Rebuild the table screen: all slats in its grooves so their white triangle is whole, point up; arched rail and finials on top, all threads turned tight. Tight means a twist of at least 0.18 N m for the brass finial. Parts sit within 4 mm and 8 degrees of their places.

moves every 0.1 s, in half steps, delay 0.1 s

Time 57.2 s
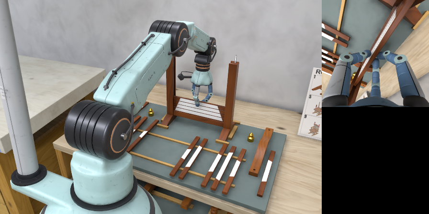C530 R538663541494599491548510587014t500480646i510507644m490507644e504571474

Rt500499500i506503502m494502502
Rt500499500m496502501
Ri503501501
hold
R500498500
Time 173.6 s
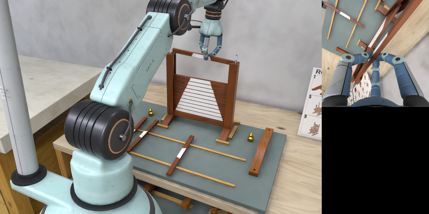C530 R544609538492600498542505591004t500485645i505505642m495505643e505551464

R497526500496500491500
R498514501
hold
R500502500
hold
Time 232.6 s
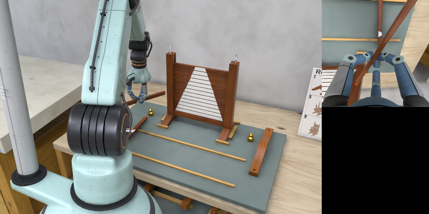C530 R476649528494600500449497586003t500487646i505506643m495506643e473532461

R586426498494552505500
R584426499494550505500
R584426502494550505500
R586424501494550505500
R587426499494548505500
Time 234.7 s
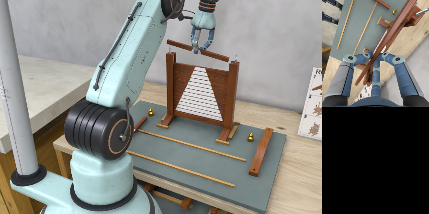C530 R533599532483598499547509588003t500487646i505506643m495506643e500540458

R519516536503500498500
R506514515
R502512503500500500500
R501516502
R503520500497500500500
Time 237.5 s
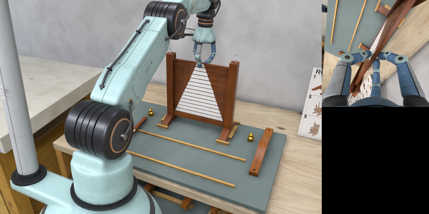C530 R538617540494599492548510587018t500479647i512509645m487509645e502556469

hold
Rm498500501
hold
Ri501500501
hold
R500492500
R500478500
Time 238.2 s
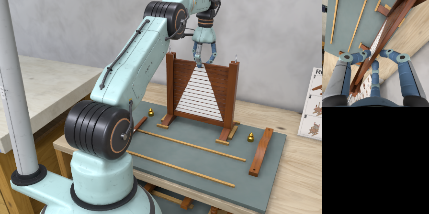C530 R538617540494599492548510587024t500480647i518510647m483510647e502556469

R500464500
R500458500
R499460498
R498470497
R490484490500498500500
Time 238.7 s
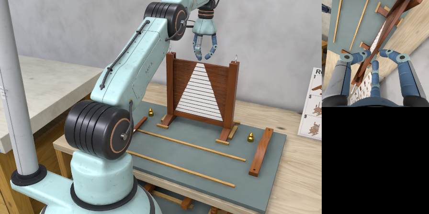C530 R538607540494599492548510587024t500480647i518510647m483510647e502556469

R474500479500496500500
R448522471503486500500
R419548468504472502500
R399566469504460502500
R394572469504454502500
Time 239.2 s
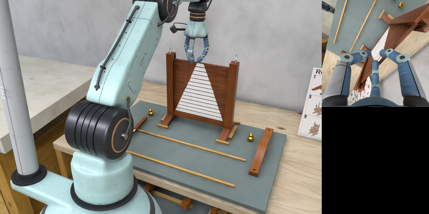C530 R527612534494600493537509592024t500480647i518510647m483510647e494540461

R394574469504448502500
R397572470504444502500
R396572468506442501500
R397570470506440501500
R397570470504440502500
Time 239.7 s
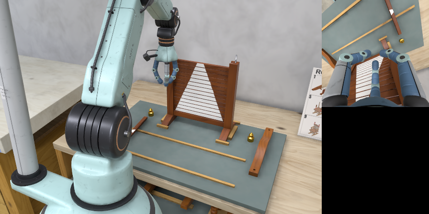C530 R498632526497600495487504599024t500480647i518510647m483510647e481529455

R398572471504440502500
R400574473504440502500
R401576475503442500500
R408582484504446499500
R415594497504448499500
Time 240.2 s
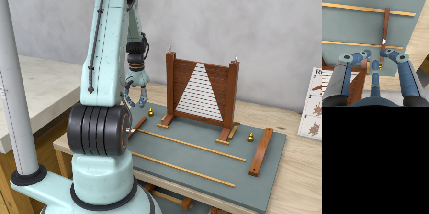C530 R470652519499600498435501576024t500480647i518510647m483510647e470529458

R446598518503454500500
R491594544503460500500
R515578546503470500500
R516556531503484500500
R508532514
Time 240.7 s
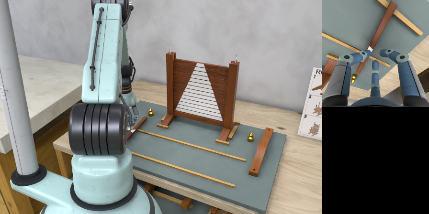C530 R460678525500600500410500544024t500480647i518510647m483510647e464546473

R502512503500500500500
hold
hold
hold
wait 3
R501512502
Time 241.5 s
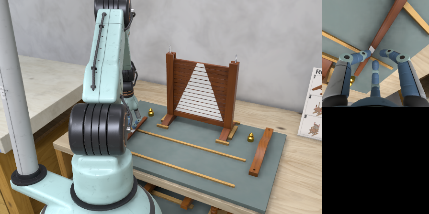C530 R461682527500600500409500542024t500480647i518510647m483510647e465550475

R501520502
R500520500
R500514500
hold
R502506499
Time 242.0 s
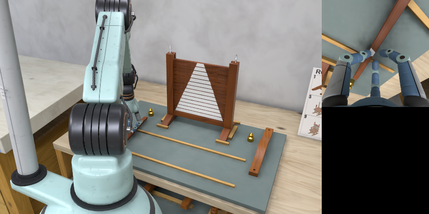C530 R461685527500600500409500542024t500480646i518510647m483510647e465552477

R504506499t500499501
R508506497
R511508494t500497502
R512510493
R512508493t500497501
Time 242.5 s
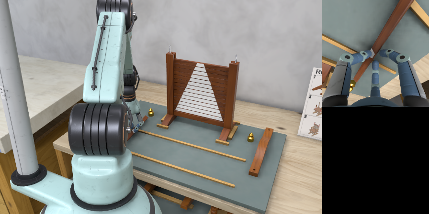C530 R463686526500600500409500542024t500479647i518510647m483510647e466552477

R511508494
R509504496
R506502498t500501500
hold
Rt500501499
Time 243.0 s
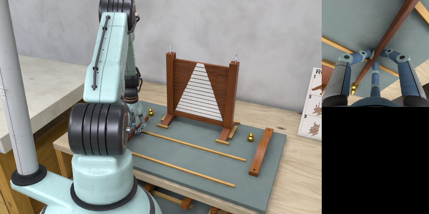C530 R465688525500600500409500542025t500479647i518510647m483510647e467553477

R500498500t500506499i495497500m504497500
hold
Rt500505500i495497500m504497500
Ri495497500m505498500
Rt500499500i499500500m505497500
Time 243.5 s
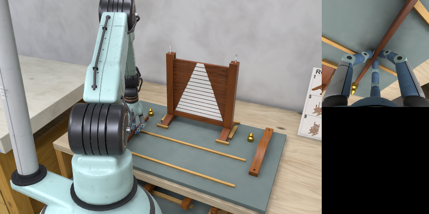C530 R465687525500600500409500542015t500484647i513508647m487508647e467553477

Rt500506497i492495496m507496496
Rt500519490i479487485m520488486
Rt500529482i468481472m530482472
Rt500531479i470480471m529480471
Ri470480470m529481471
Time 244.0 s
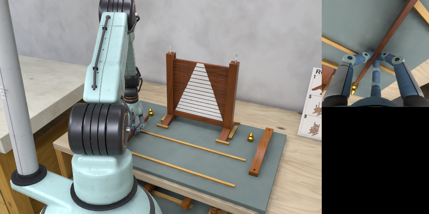C530 R465687525500600500409500542003t500486646i505506644m495506643e467553477

hold
hold
R500480500
R500456500500502500500
R500424500501512502500
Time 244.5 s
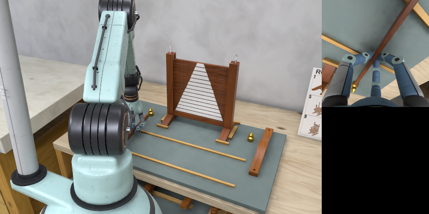C530 R465683525500600500409500542003t500487645i505506644m495506643e467549475

R504400499500524503500
R517390500498534504500
R534394502498542504500
R551404504498548504500
R564412505496550505500
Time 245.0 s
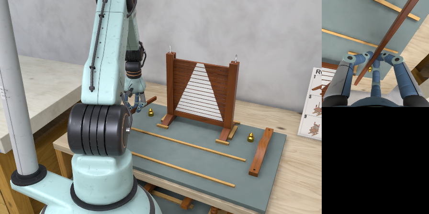C530 R472655525497600501429497570003t500487645i505506644m495506643e471533462

R570420503495550506500
R574424502496552505500
R578428504496554505500
R578430504494554505500
R578432504494552505500
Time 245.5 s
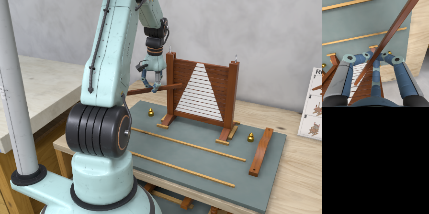C530 R490635526491600500467497595003t500487645i505506644m495506643e478527455

R578432504494552505500
R579432506494552505500
R582430506494550505500
R584428505494548505500
R584428505491546504500
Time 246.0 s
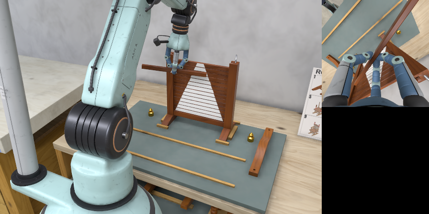C530 R515614527485599500521503598003t500487645i505506644m495506643e489528452

R581430504492540503500
R573440508494532502500
R554458512496520501500
R534478515498510501500
R516492511
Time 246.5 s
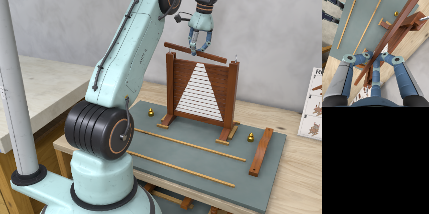C530 R531600529483598499545509589003t500487645i505506644m495506643e497535455

hold
hold
hold
hold
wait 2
R516506531
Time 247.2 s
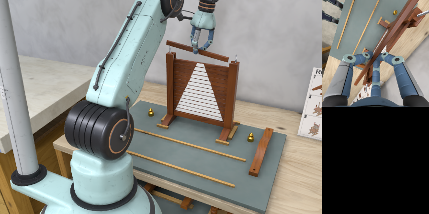C530 R532599530483598499545509589003t500487645i505506644m495506643e499537456

R529512556
R527520552500500500500
R518516534503500498500
R509512516
R502514503500500500500
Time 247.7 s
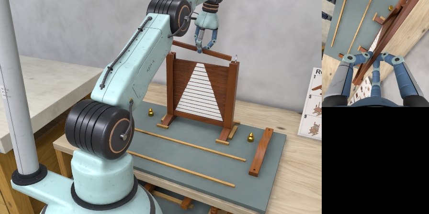C530 R538602540483599500545508589003t500487645i505506644m495506643e505553466

R501516502498500501500
R503518500498500501500
R503518498495500496500
R503516498494500492500
R500516500494500489500
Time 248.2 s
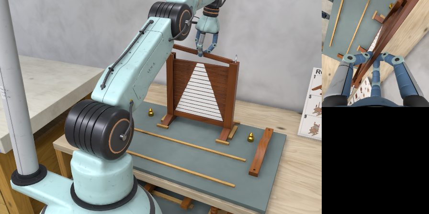C530 R538607540484599498546509589003t500487645i505506644m495506643e505556467

R500518500494500489500
R498522501496500491500
R497522502496500491500
R496514501
hold
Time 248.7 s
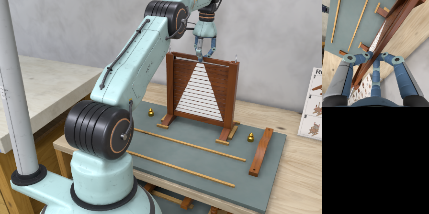C530 R538612540493600493546509588003t500487645i505506644m495506643e502555468

Ri471480471
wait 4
Rt500526483i474482475m526482476
Rt500514492i488490489m512490490
Rt500499499i506500500m495500500
Rt500493501i513504503m488504503
Rt500493501
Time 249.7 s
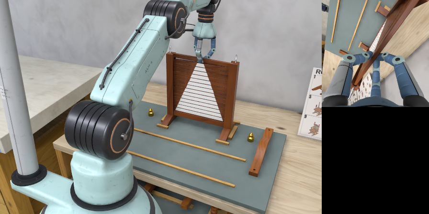C530 R538613540494600493546509588008t500484646i507507643m493507643e502555468

Ri511504503m489504503
Rt500498500i504502501m496502501
Rt500501500
Rt500501500i499500500
hold
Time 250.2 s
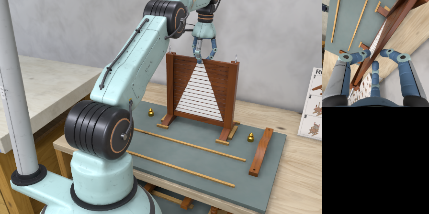C530 R538613540494600493546509588026t500479646i518511647m482511646e502555468

hold
R500486500
R500470500
R500460500
R500456500502500499500
R499464496
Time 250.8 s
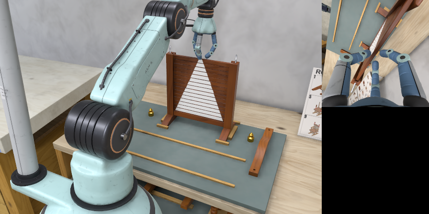C530 R538606540494600493546509588025t500479646i518511647m482511646e502555468

R496474491t500494500i506503500m495503500
R489484478500502500500t500484500i514508500m486508500
R477488460502506499500t500485500
R467490432500514497500i509505500
R459494408499524496500
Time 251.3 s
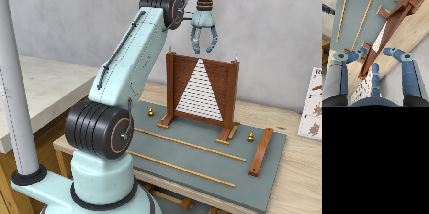C530 R536601535495600494548508587050t500466647i528516647m472517647e499544462

R481518399498532494500
R517552400496538495500
R548576414496544495500
R564584429498548494500
R572588439500550493500
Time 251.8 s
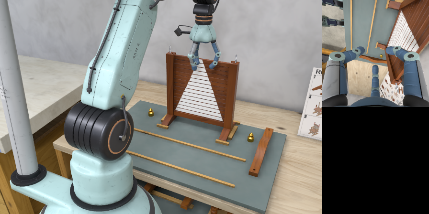C530 R536609510498600495574505567058t500463646i532518647m468519647e492524443

R576588445500550493500
R580588450498550491500
R580590450500552490500
R578590451503552490500
R578588451503552490500
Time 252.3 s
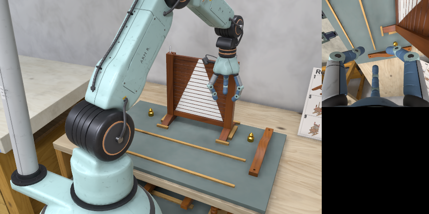C530 R559637493503600495598498519058t500463646i532518647m468519647e507532443

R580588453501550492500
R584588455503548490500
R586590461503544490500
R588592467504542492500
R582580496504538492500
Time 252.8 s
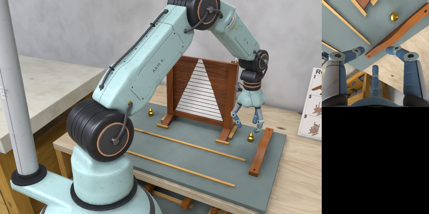C530 R580659482507600494597492477058t500463646i532518647m468519647e521544444

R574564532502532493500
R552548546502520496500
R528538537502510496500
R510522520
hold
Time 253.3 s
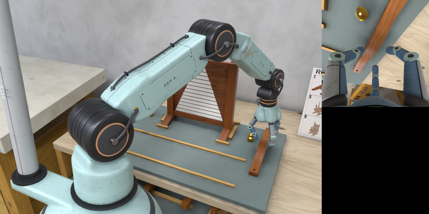C530 R597676487509599495588489453058t500463646i532518647m468519647e532566448

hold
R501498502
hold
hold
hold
